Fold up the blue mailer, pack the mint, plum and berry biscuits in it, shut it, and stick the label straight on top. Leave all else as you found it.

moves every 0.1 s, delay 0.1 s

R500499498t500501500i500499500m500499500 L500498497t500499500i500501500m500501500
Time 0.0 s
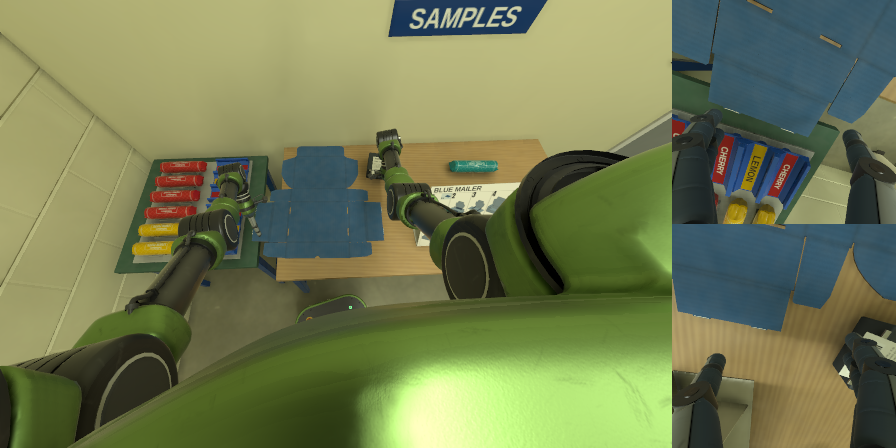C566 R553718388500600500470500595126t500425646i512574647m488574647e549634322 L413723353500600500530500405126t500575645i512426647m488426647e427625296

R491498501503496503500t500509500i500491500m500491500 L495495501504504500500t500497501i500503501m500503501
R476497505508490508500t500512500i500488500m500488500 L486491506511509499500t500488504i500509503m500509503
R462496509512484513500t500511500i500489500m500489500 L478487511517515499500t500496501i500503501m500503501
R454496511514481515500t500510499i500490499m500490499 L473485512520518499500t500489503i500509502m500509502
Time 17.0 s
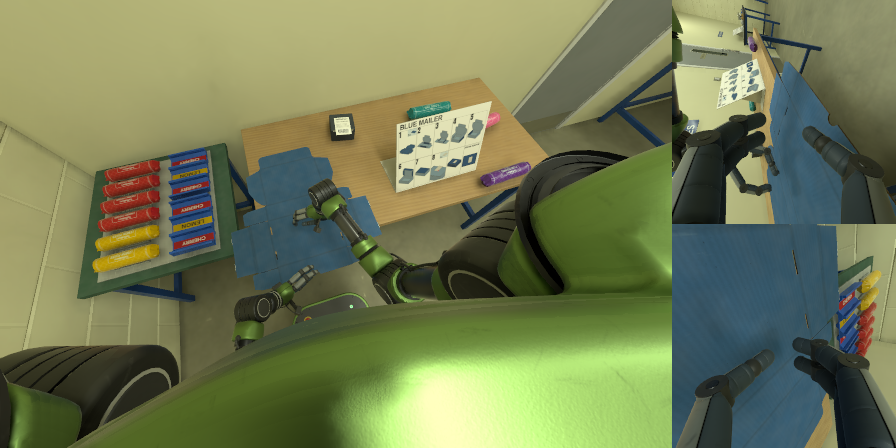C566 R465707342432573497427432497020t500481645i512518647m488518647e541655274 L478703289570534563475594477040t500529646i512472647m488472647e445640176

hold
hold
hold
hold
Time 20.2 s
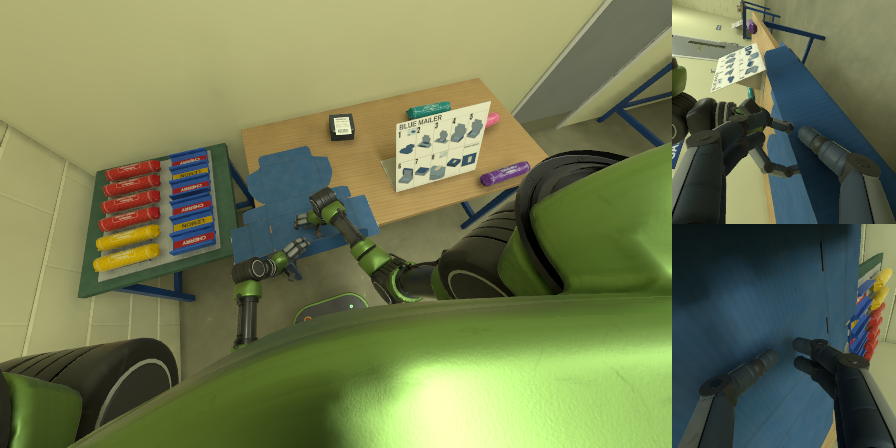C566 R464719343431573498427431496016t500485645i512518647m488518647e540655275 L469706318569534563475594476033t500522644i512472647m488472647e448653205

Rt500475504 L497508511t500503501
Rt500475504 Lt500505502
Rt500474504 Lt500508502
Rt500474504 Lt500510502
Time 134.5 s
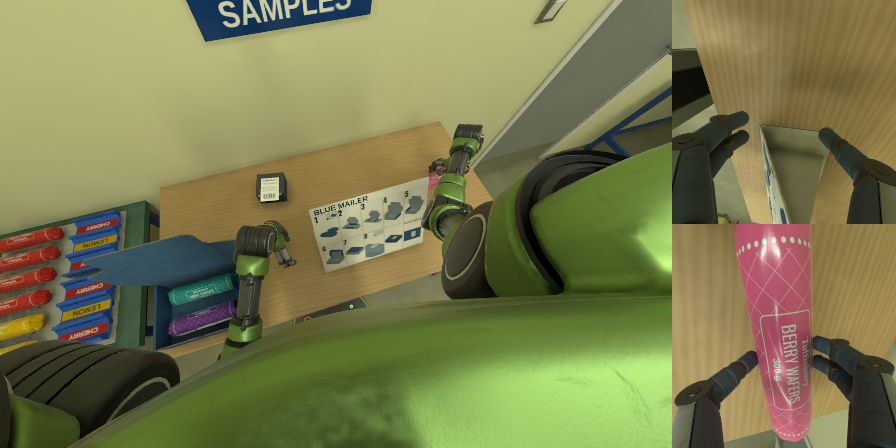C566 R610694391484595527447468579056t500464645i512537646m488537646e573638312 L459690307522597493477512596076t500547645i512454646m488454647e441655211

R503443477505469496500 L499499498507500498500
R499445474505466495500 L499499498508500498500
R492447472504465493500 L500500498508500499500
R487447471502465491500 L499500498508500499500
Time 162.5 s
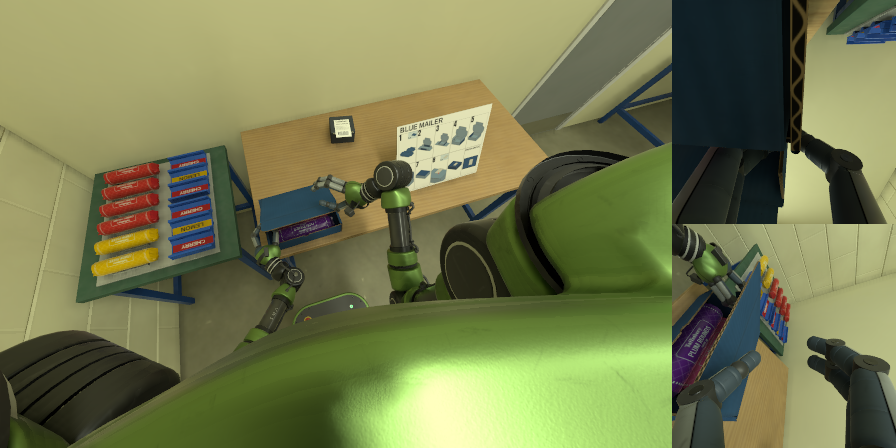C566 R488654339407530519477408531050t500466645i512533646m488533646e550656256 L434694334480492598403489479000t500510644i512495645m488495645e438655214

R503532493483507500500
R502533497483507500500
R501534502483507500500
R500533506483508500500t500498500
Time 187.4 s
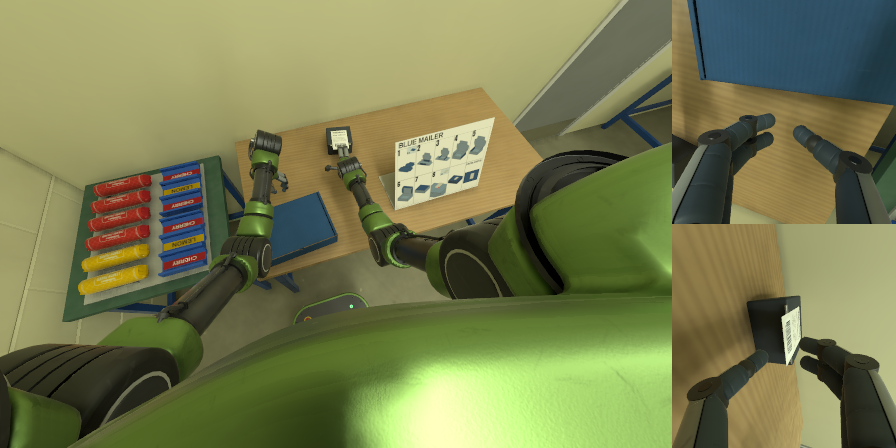C566 R507703425490531594497405531034t500474645i512525646m488525646e538648297 L443691371519598509409521463020t500519645i512482646m488482647e446637285

hold
hold
L499499499
hold
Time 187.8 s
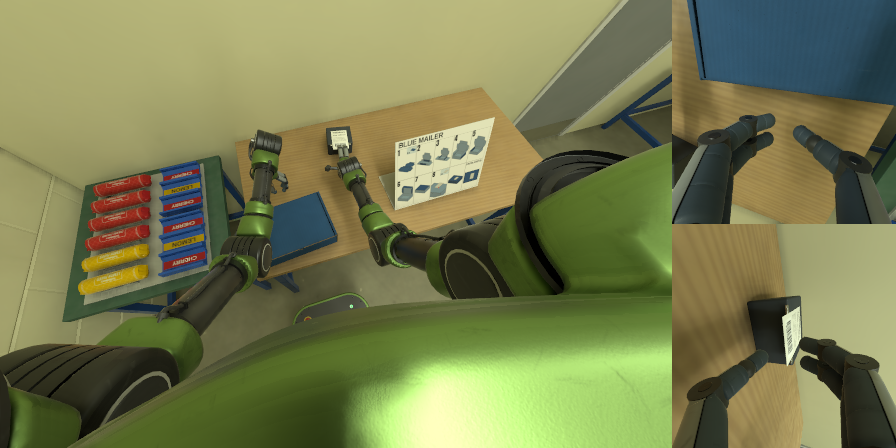C566 R507703425490531594497405531034t500474645i512525646m488525646e538648297 L443691371519598509409521463020t500519645i512482646m488482647e446637285

L499499498
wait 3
R500502509501501500500t500502500i500499500m500499500
R500504519t500507498i500495499m500495499
R499504525t500501500i500499500m500499500
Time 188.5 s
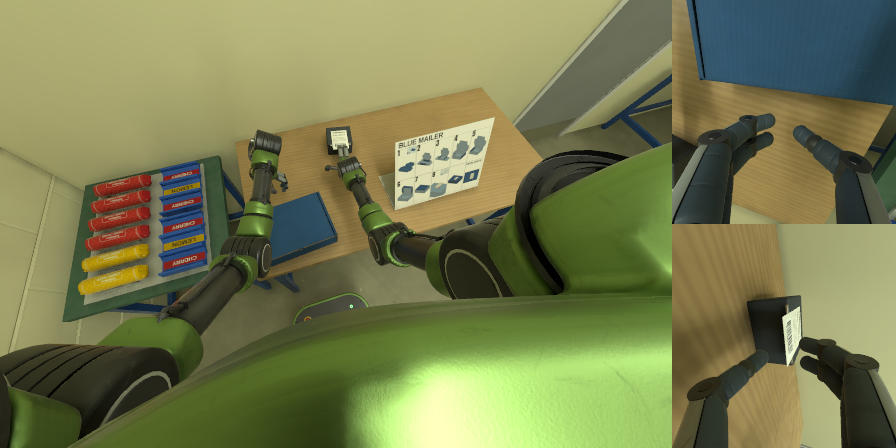C566 R507704428490531595497405530031t500476645i512524646m488524646e537647301 L443691371519598509409521463020t500519645i512482646m488482647e446637285

R499503524t500507498i500494499m500494499
R498502520t500501501i500498501m500498501
R498501517t500504499i500497499m500497499
R499499510t500512496i500491497m500491497
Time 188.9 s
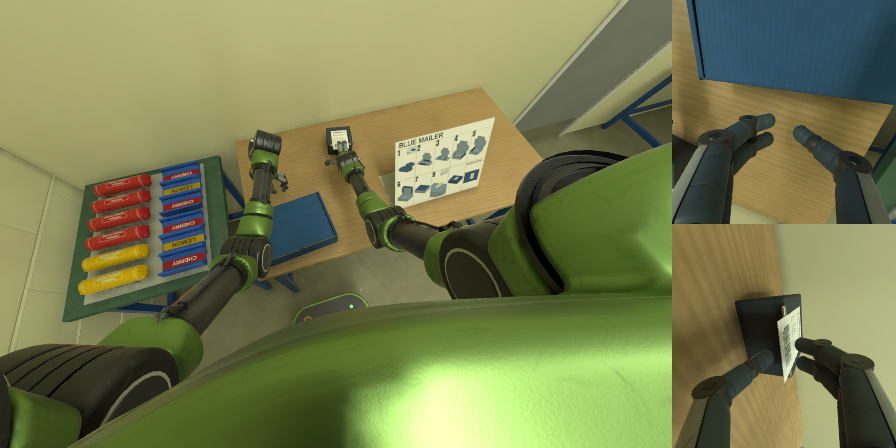C566 R506706436490530595497405530022t500480644i512519646m488520646e535641310 L443691370519598509409521463020t500519645i512482646m488482647e446637285

Rt500501500i500498500m500498500
R500499500t500506498i500494499m500495499
Rt500496502i500503501m500503501
Rt500505499i500496499m500497499
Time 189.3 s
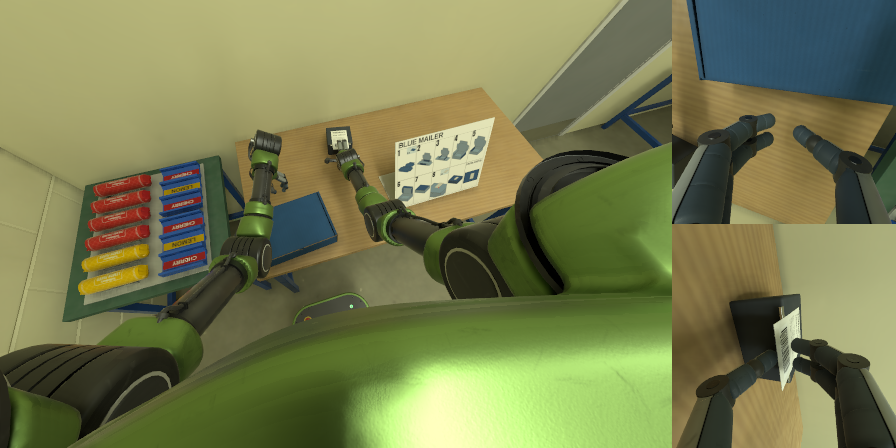C566 R506706437490531595497405530014t500485643i512516645m488516645e534640312 L443691370519598509409521463020t500519645i512482646m488482647e446637285

Rt500497502i500501501m500501501
Rt500505498i500495499m500495499
Rt500496502i500502502m500501502
Rt500502500i500499500m500499500
Rt500498502i500500501m500500501
Rt500502500i500498500m500498500
Rt500508497i500493498m500493498
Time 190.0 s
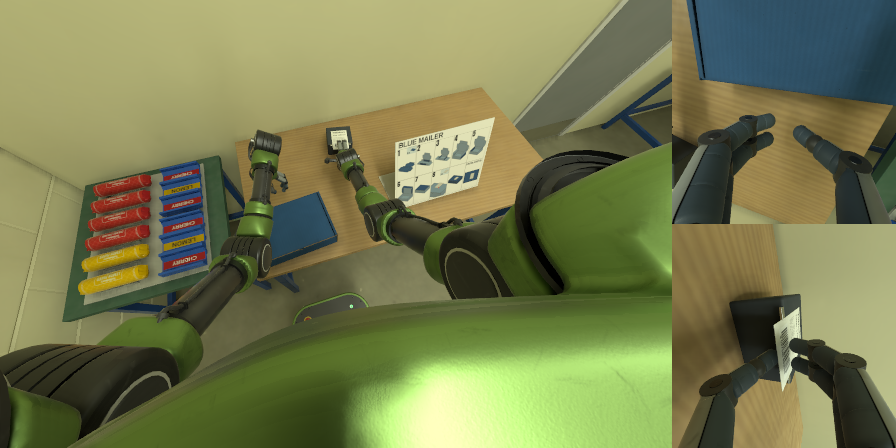C566 R506706437490531595497405530011t500486645i512514646m488514646e534640312 L443691370519598509409521463020t500519645i512482646m488482647e446637285

Rt500501500i500499500m500499500
Rt500505499i500496499m500496499
Rt500497502i500502501m500502501
Rt500505498i500495499m500496499
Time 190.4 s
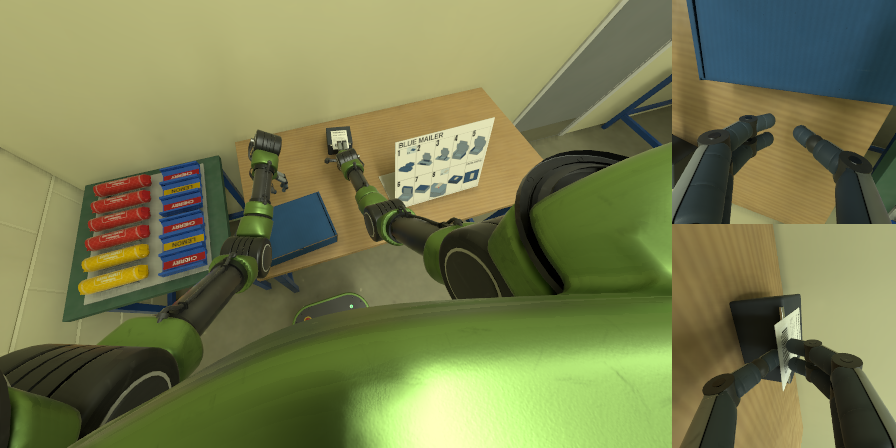C566 R506706437490531595497405530003t500490644i512510645m488511645e534640312 L443691370519598509409521463020t500519645i512482646m488482647e446637285

Rt500498502i500501502m500500502
Rt500503499i500498499m500498499
Rt500508497i500494498m500494498
Rt500512495i500490496m500491496
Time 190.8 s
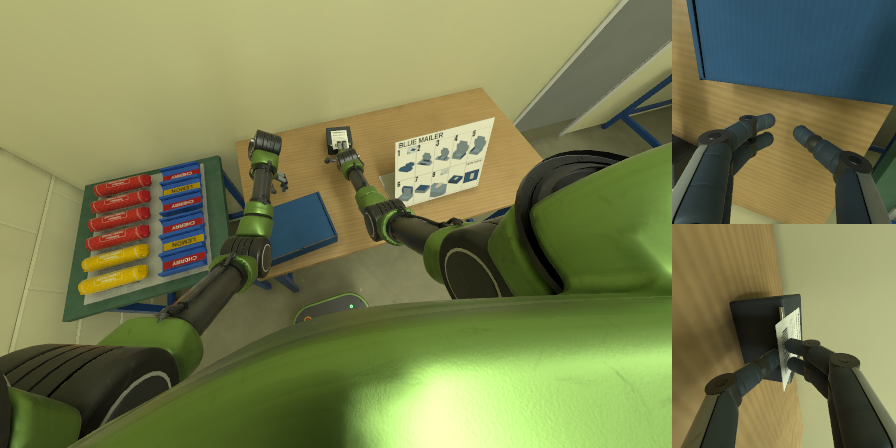C566 R506706437490531595497405530000t500492644i512509645m488509645e534640312 L443691370519598509409521463020t500519645i512482646m488482647e446637285

Rt500517491i500486494m500487494
Rt500517491i500485493m500486494
R500499498m500486494
R500498498i500485493m500486494
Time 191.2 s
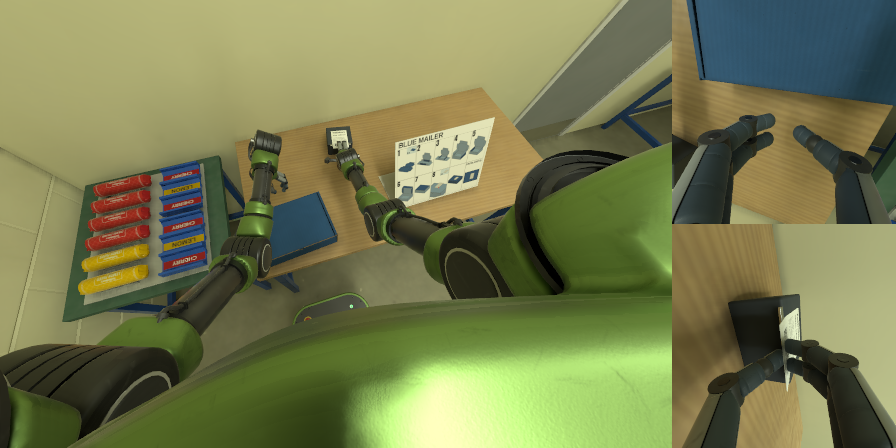C566 R506705437490530595497405530000t500495643i512508645m488508645e534640312 L443691370519598509409521463020t500519645i512482646m488482647e446637285

R500493499
R500487499
R500481500
R500479500
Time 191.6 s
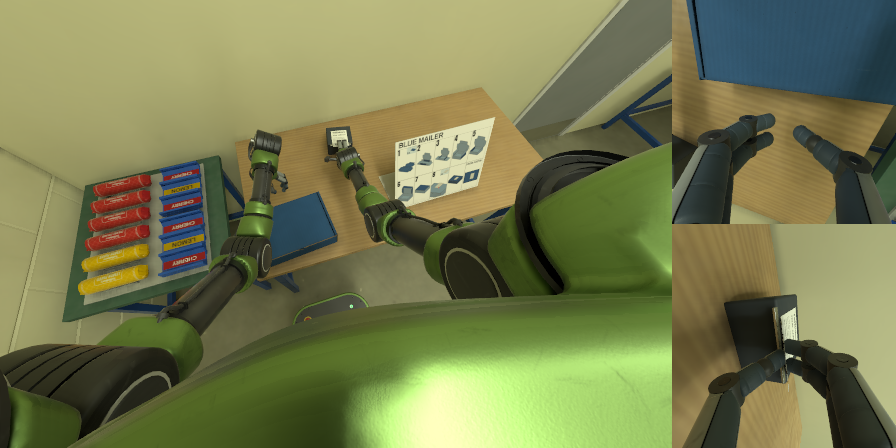C566 R506702437490531595497405531000t500495642i512507645m488507645e534641310 L443692370519598509409521463020t500519645i512482646m488482647e446637285

R500476499m500486493
R500473499
R500470499
R500467499
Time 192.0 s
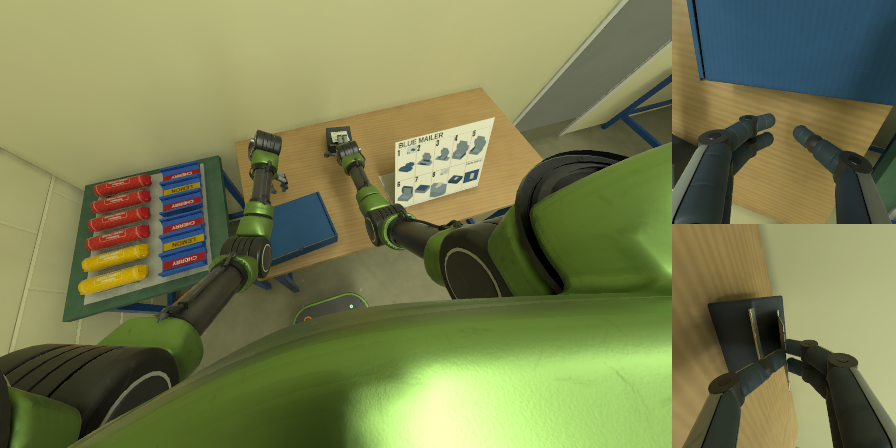C566 R506694438490531595497405531000t500495642i512507645m488507645e535642308 L443691370519598509409521463020t500519645i512482646m488482647e446637285

R500465498
R500465497
R500465497
R500467498
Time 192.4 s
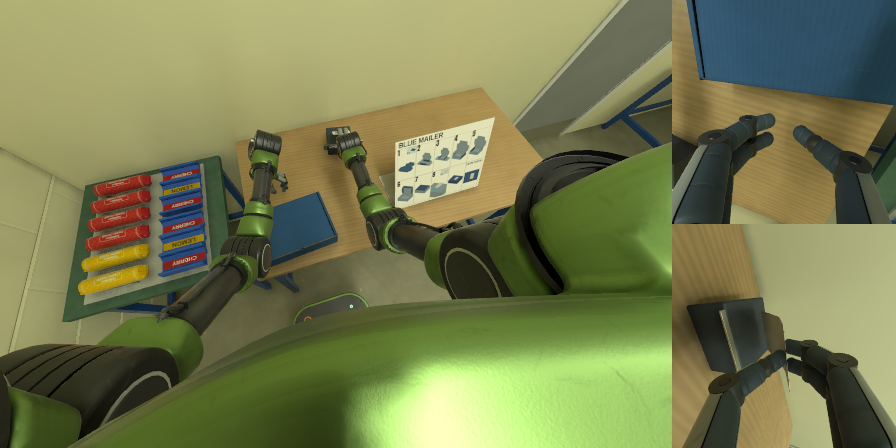C566 R506681437490531595497405531000t500495642i512507645m488507645e536644306 L443691370519598509409521463020t500519645i512482646m488482647e446637285

R500476498
hold
hold
hold
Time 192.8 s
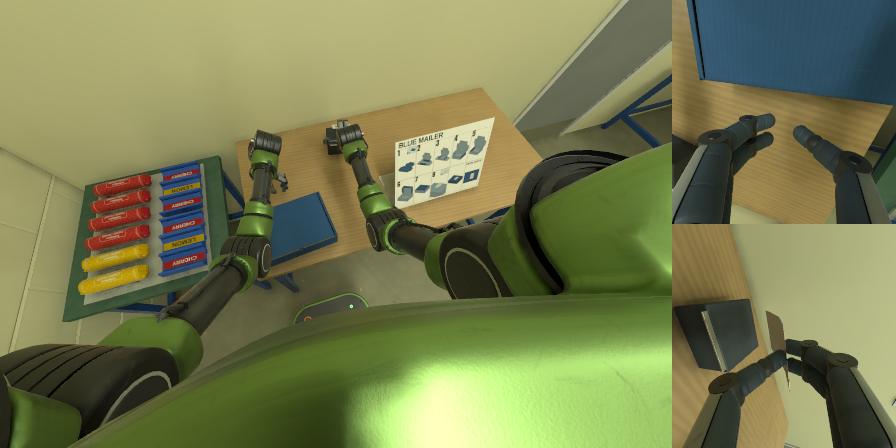C566 R506677437490531595497405531000t500495642i512507645m488507645e536644306 L443691370519598509409521463020t500519645i512482646m488482647e446637285

hold
R492499479500498500500 L499498493501499496500
R484499459500497500500 L499498488502498492500t500499500m500501500
R477499443500496500500 L498498483503497489500t500499500i500501500
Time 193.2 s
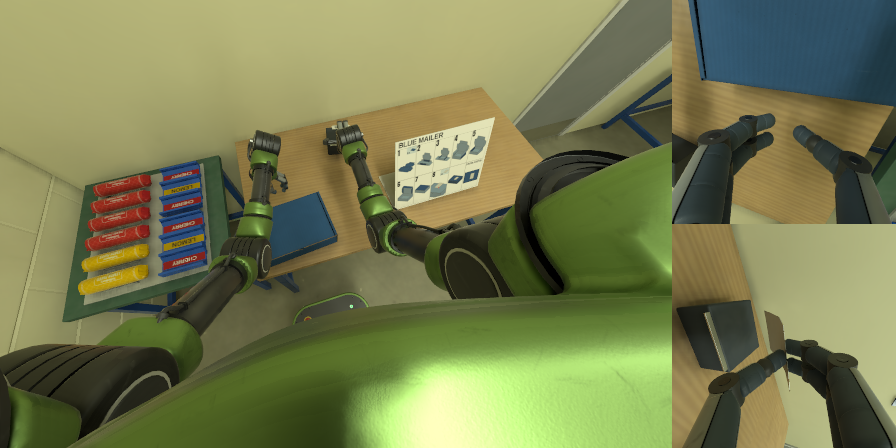C566 R504677431489531594497405531000t500495642i512507645m488507645e536646301 L443691369522597510411524462020t500519645i512482646m488482647e445638283

R476498439501495500500 L498498482504497488500t500499500
R475498439501495500500 L498498482504497488500t500501500
R476500439500495500500 L498499483504497488500t500499500
R476500440500495500500 L498499484504497488500t500500501m500501500
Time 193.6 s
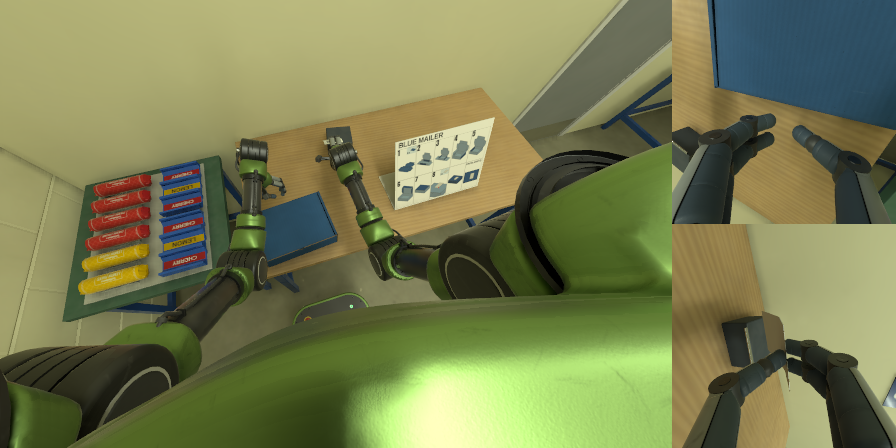C566 R495677409483531594495405530000t500495642i512507645m488507645e539653285 L443691363537592516417540461018t500518645i512483646m488483647e442643276

R477500440500495500500 L498499483504497488500t500499500
R477499440501495500500 L498499483504497488500
R477499440501496500500 L498499483504496488500i500501500
R476499440501496500500 L499499483504496488500
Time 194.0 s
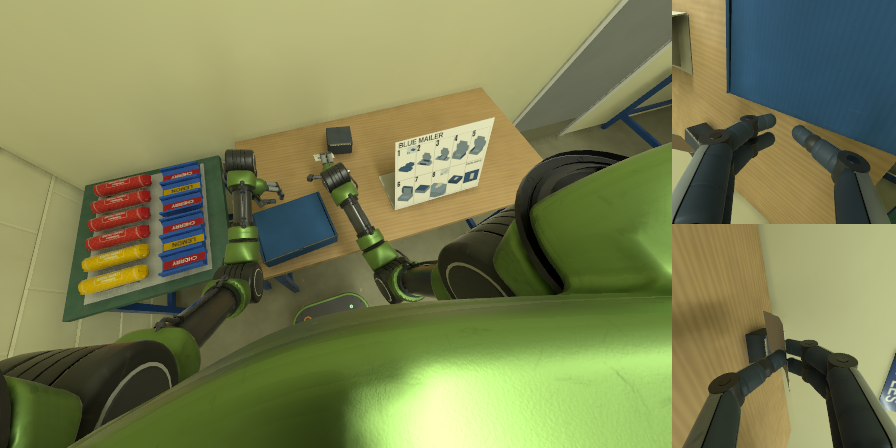C566 R488677391479531593493405530000t500495642i512507645m488507645e543656271 L442690358547586521424552460017t500517645i512483646m488483647e439647269

R476500440500495500500 L499499483503497488500
R476500440500495500500 L499499483503497489500
R477500440500495500500 L499499483504497489500
R477500440500495500500 L499499483504497488500m500501500
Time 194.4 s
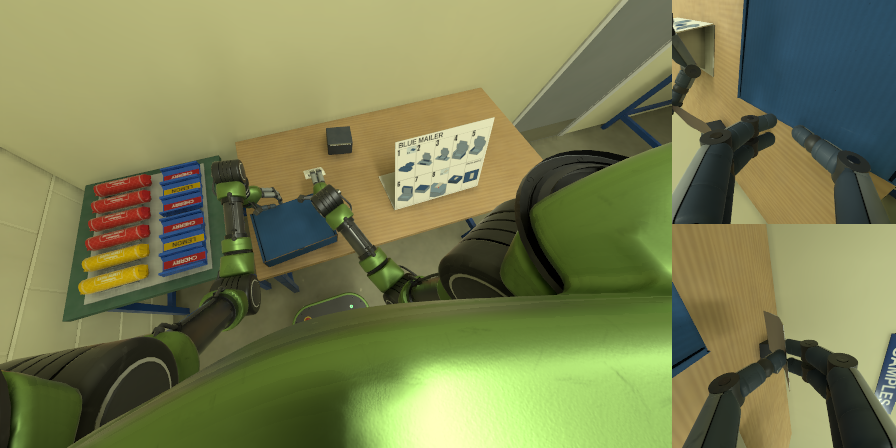C566 R479677370474530592491405529000t500495642i512507645m488507645e550656261 L442690353557578527434563459017t500517645i512484646m488483647e438650262

R477500440500495500500 L499499483504497488500
R477500440500495500500 L498499483504497488500
R476500440500495501500 L499499483504497488500
R476500440500495501500 L499499484504497488500t500496499i500502499m500503499
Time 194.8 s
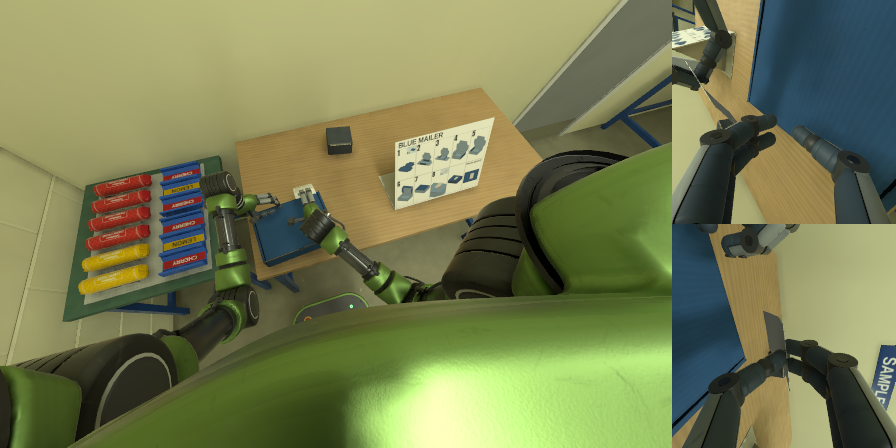C566 R470677347468530590490405529000t500495642i512507645m488507645e557656256 L442690347568566533447575460016t500517645i512484646m488484646e437652255

R478500443500495500500 L499499484503497489500t500499500i500499500m500501500
R485499460t500514493i500485493m500485493 L500499489502498492500t500497499i500502499m500502499
R493500479 Lt500501501i500500501m500499501
hold
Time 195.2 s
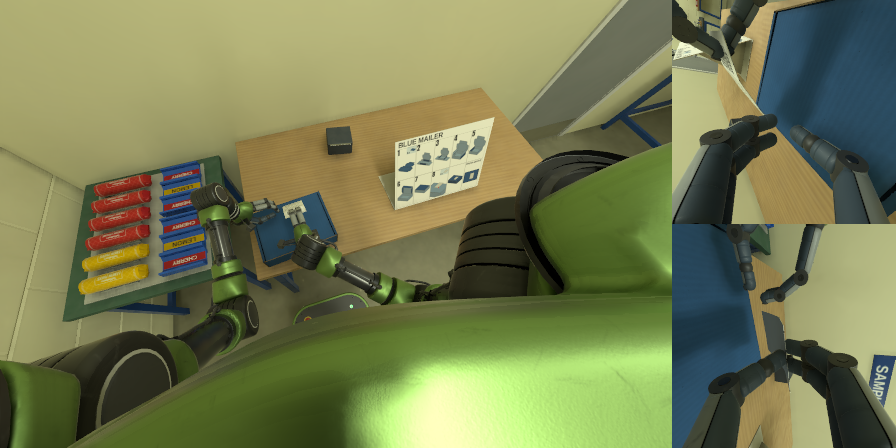C566 R465677335465530589488405528000t500495642i512507645m488507645e561656257 L442689344572559536454580461013t500515645i512485646m488486646e437654250

R500500499 L500500499i500500501
hold
hold
hold
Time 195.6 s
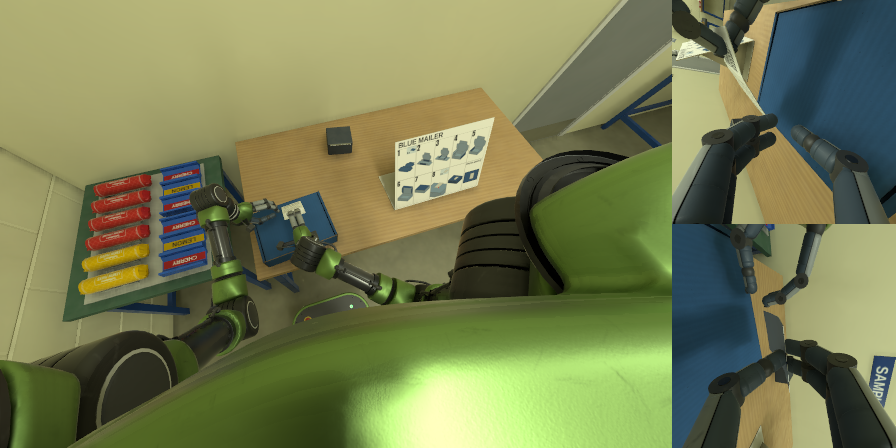C566 R465677335465531589488405528000t500495643i512507645m488507645e561655257 L441689344572559536454580461015t500516646i512485647m488484647e437654250

hold
L501499498
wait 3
R500507500
R499515500499500500500
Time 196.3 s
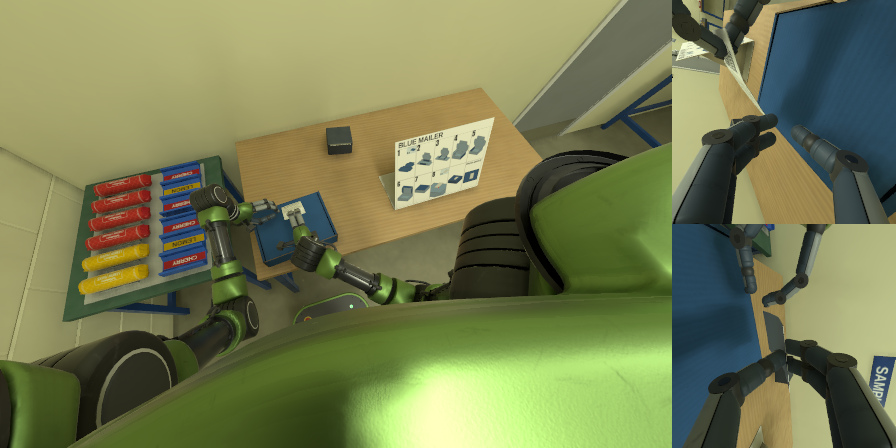C566 R465677335465531589488405528000t500495643i512507645m488507645e561656257 L442689344572559536454580461015t500516646i512485647m488484647e437654249

R499521501
R499522500498499500500
R501521498496499499500
R502521495494499497500
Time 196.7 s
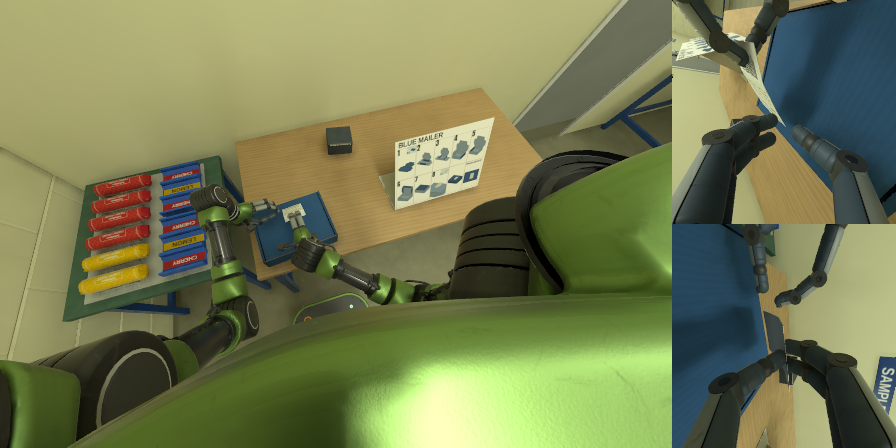C566 R464684335465532588488405530000t500495643i512507645m488507645e561656257 L442689344572559536454580461015t500516646i512485647m488484647e437654249

R503519493493500497500
R503519493492500497500
R503518493491500496500
R503516493490500496500
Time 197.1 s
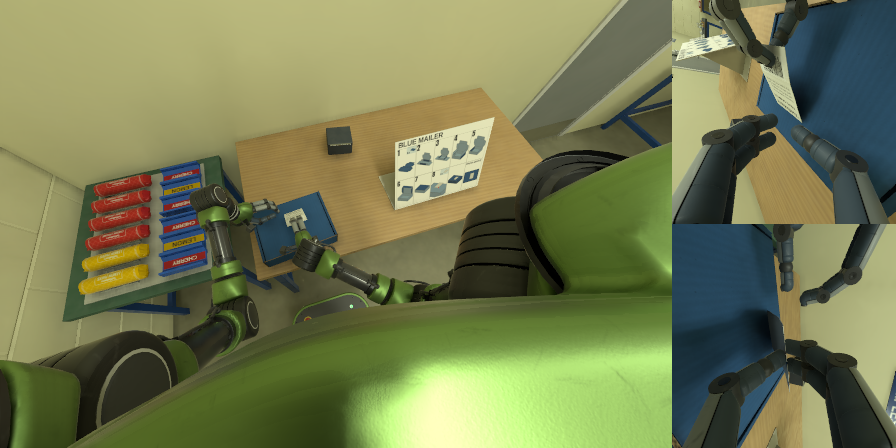C566 R465692333466542584484409539000t500495643i512507645m488507645e560656257 L442689344572559536454580461015t500516646i512485647m488484647e437654250

R503514493489500496500
R503513494489500496500
R502509496
R501504498496500498500
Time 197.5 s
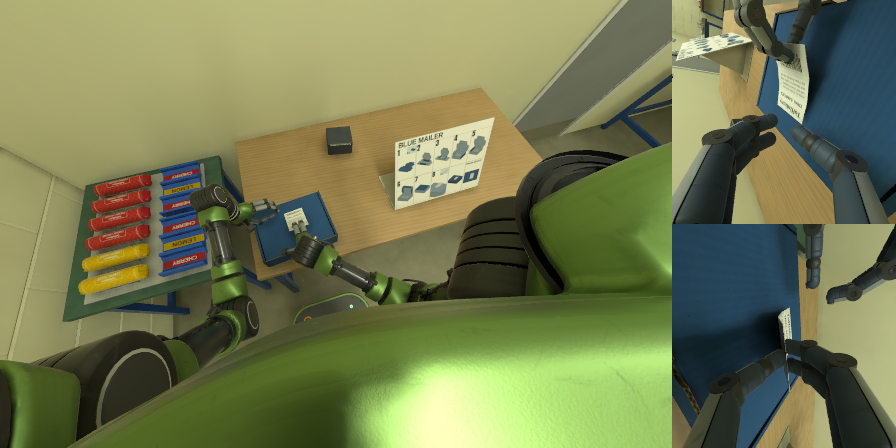C566 R466697331468552579481415549000t500495643i512507645m488507645e558656258 L442689344572559536454580461015t500516646i512485647m488484647e437654249

hold
hold
hold
hold
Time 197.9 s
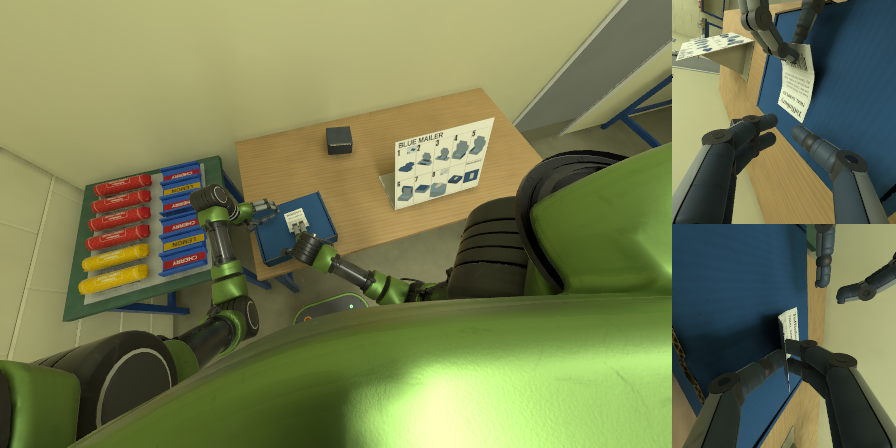C566 R466697331469554578480416550000t500495643i512507645m488507645e557656258 L442689344572559536454580461015t500516646i512485647m488484647e437654249

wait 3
Rt500514493m500485492
hold
hold
L515504508
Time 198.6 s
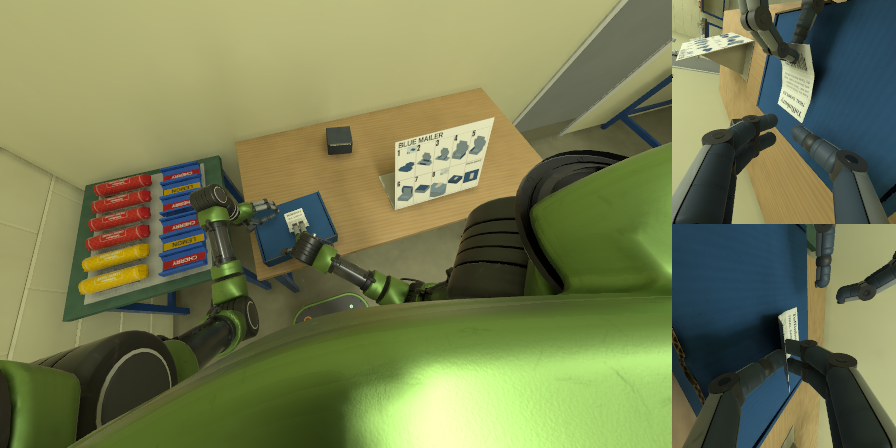C566 R466697331469554578480416550000t500495643i512507645m488507645e557656258 L442689344572559536454580461015t500516646i512485647m488484647e437654249

L529509516501499500500
L540513522
L541514522
L531516516
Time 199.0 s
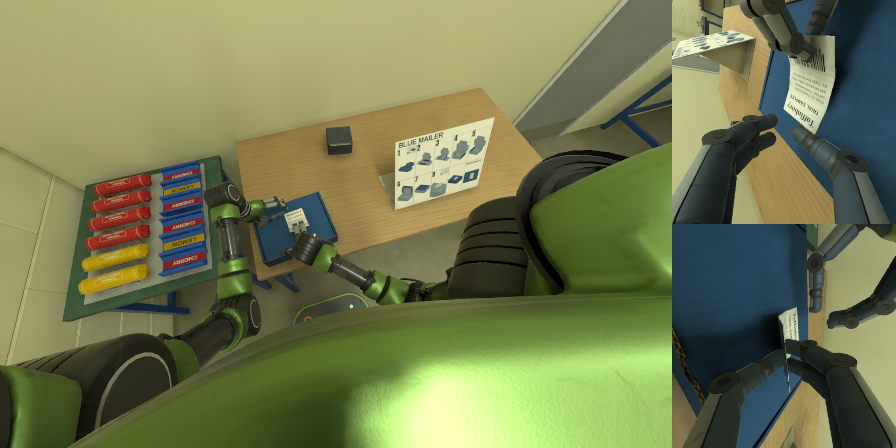C566 R466697331469554578480416550000t500495643i512506645m488507645e557656258 L454694351572559537455580461015t500516646i512485647m488484647e439653252

L520517510
R501500499 L509518504
L505516501
L502511499
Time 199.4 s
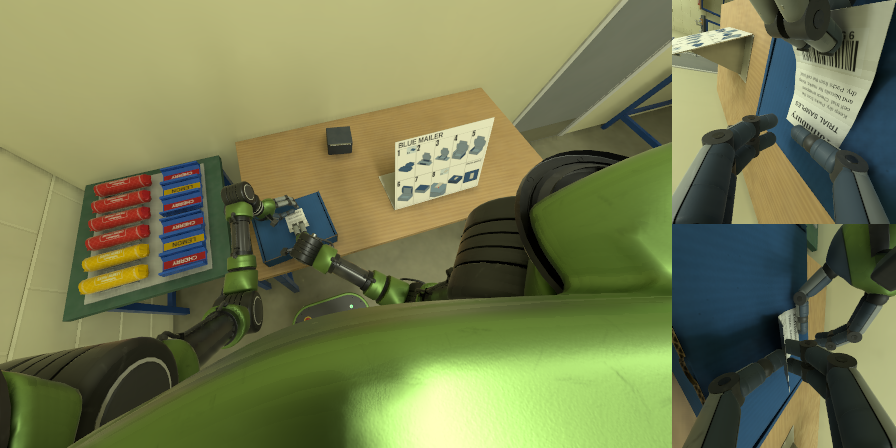C566 R466697331469554578480416550000t500495643i512506645m488507645e557656258 L458699353572558537455580461013t500515645i512485647m488484647e440653254

L501506499t500502500
hold
Lt500506501
L501504499t500507502
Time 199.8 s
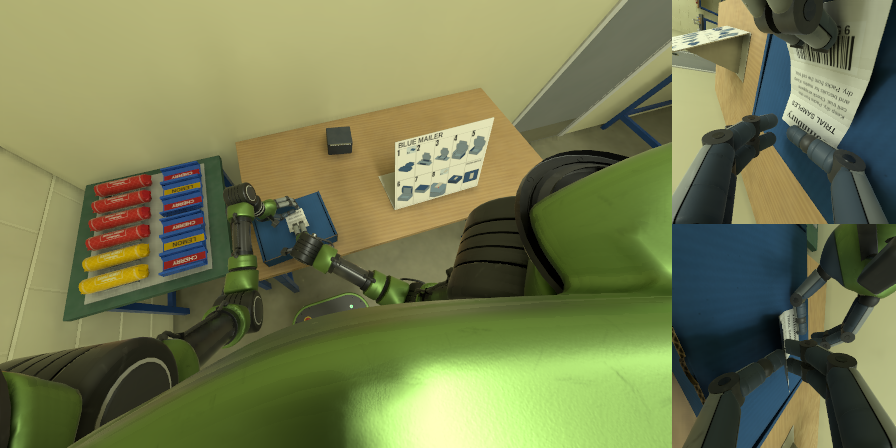C566 R466698331468554578480416550000t500495643i512506645m488507645e557656258 L458700353571560537454580461010t500512644i512485647m488484647e440653255

Lt500508502
hold
L501502499t500509503
R501499500499500500500 L502496498t500510503
R500499500497500499500 L503490495t500511503
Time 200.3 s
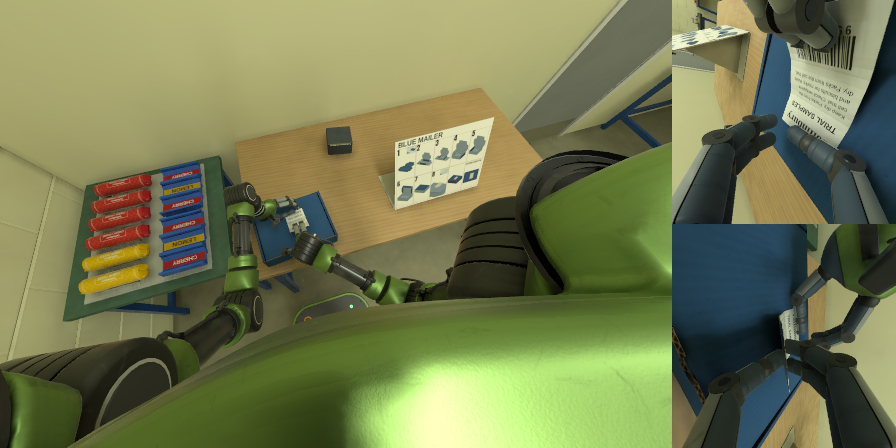C566 R466698331468554578480416550000t500495643i512506645m488507645e557656258 L458700353571560537454580461011t500513645i512485647m488484647e440653255

R500499501496500499500 L506489486t500511503
R500500501496500498500 L509492477
R500500501496500498500 L510499476t500499500
R500500501497500498500 L508505481t500494499
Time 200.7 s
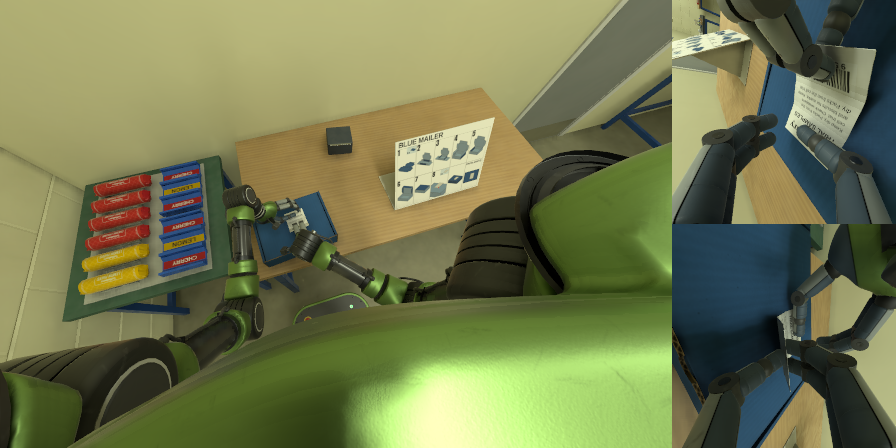C566 R466698331470559575478419554000t500495643i512506645m488507645e555656259 L460697347572559537454580461021t500523648i512485647m488484647e441654248

R500501501496500499500 L504511490t500493498
R500501501496500499500t500510495i500489494m500488494 L502514495
Rt500503498i500496498m500496498 L501511498
Rt500499500i500501500m500501500 L501508499
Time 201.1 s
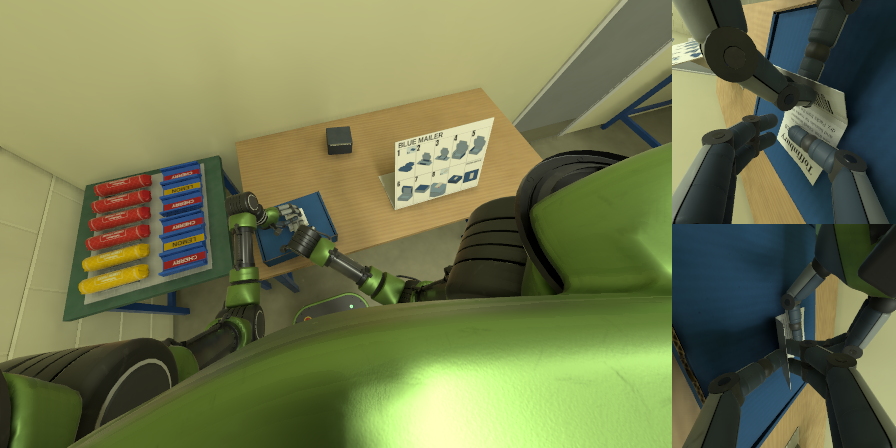C566 R466698332470562572477422558000t500494643i512506645m488507645e553656260 L461700345572559537454580461009t500511644i512485647m488484647e441655246

Rt500498500i500502500m500502500 Lt500506502
R501498499t500501500i500501500m500501500 Lt500508503
R501498498t500500499i500502500m500502500 Lt500510503
Rt500499499i500503500m500502500 L501505500t500511503
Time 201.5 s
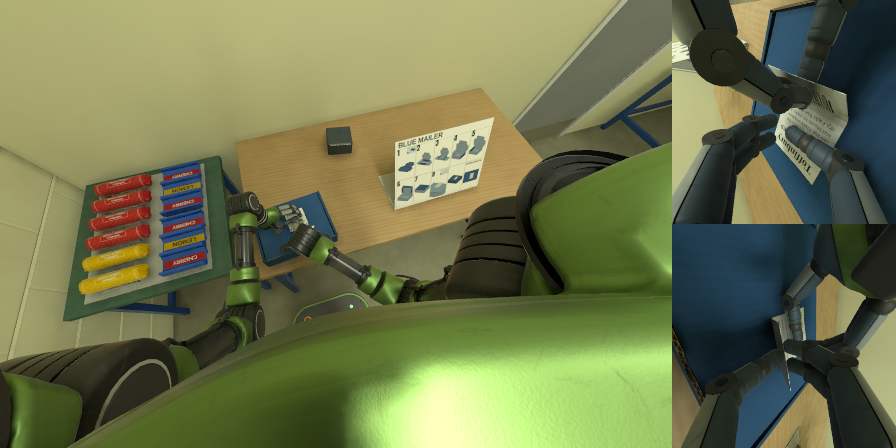C566 R466698332470563572477422558001t500491644i512508645m488509645e553656260 L461700345571560537453579461009t500510644i512485647m488484647e441655247

Lt500512503
R501499499 Lt500513503
Lt500514503
Lt500515503
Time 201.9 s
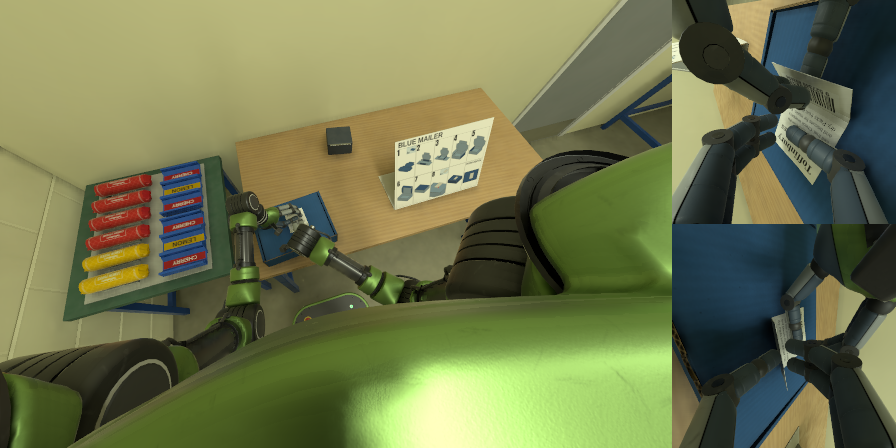C566 R466698332470562572477422558005t500488644i512510645m488510645e553656260 L461700346571560537454579461010t500511644i512485647m488484647e441655247

R501499497t500503498
R502499495 Lt500516504
R502499494t500504498 Lt500516504
R503499494 Lt500517504
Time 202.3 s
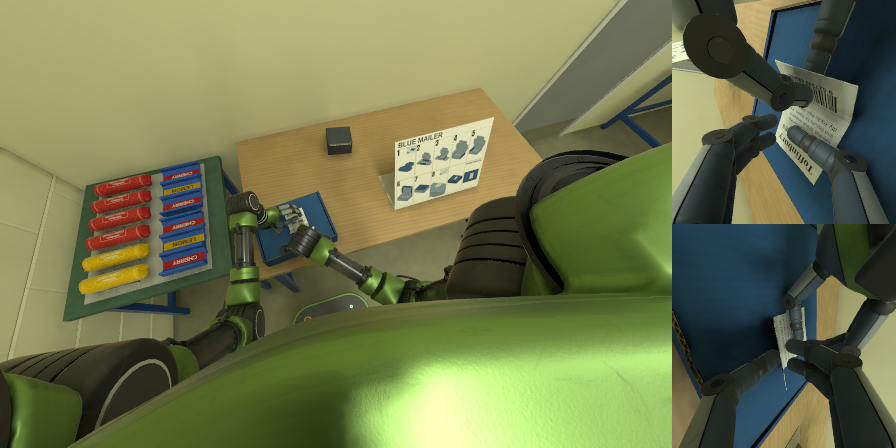C566 R466698331470562572477422558005t500488644i512510645m488510645e554656260 L461700346571560537454579461011t500512644i512485647m488484647e441655247

R503499493 Lt500518504
R503499493t500505498
R504498492 Lt500519504
R504498492 Lt500519504
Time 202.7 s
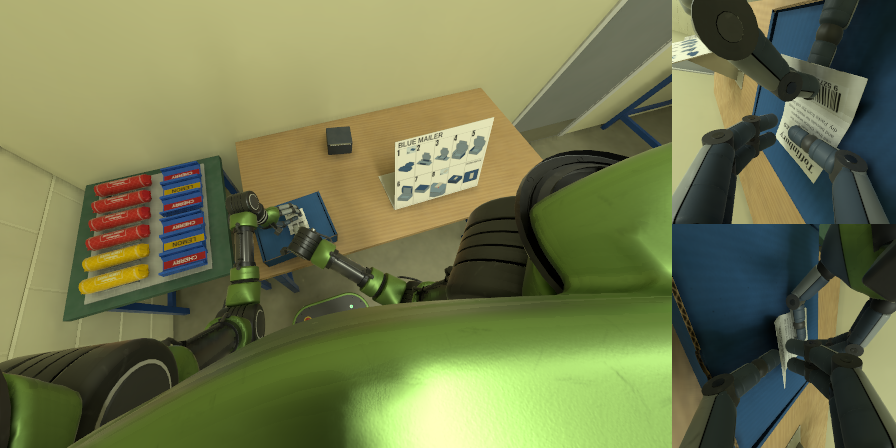C566 R466698329470562572477422558004t500489644i512510645m488510645e555656259 L461700346571560537454579461012t500513644i512485647m488484647e441655247

R504498492t500505497 Lt500520504
R504498492
R505498492t500505497
R505499491 Lt500520504
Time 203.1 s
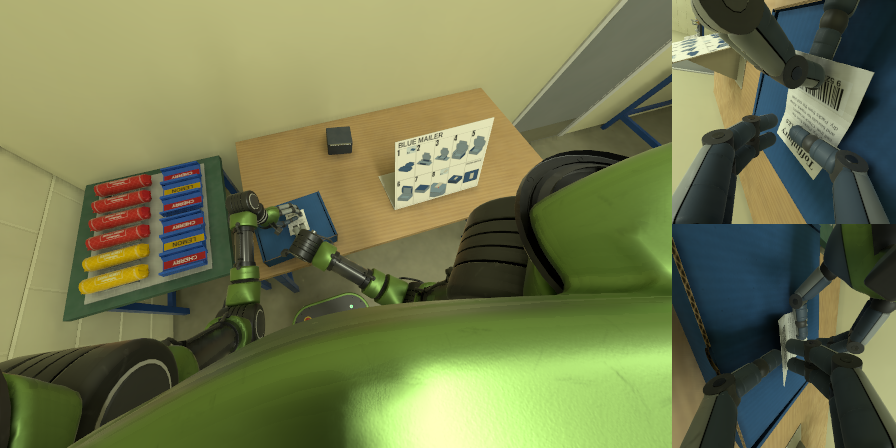C566 R467698328470562572477422558003t500490643i512510645m488510645e556656258 L461700346571560537454579460013t500515645i512485647m488484647e441655247

R505499491
R505499490t500504497
R505498490 Lt500521504
R505498490
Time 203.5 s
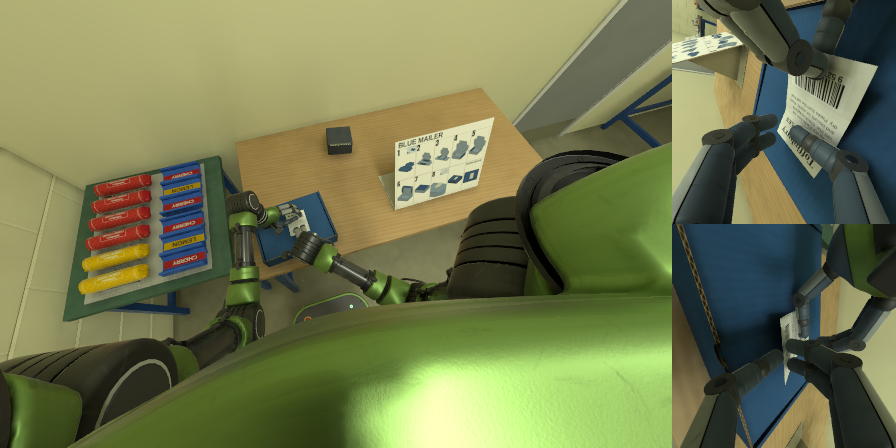C566 R468698326470562572477422558002t500491643i512510645m488510645e558656258 L461700346571560537454580461013t500515645i512485647m488484647e441655247

hold
Rt500499500i500501500m500501500
Rt500494503i500503501m500502501 Lt500522505
Rt500492504m500503501
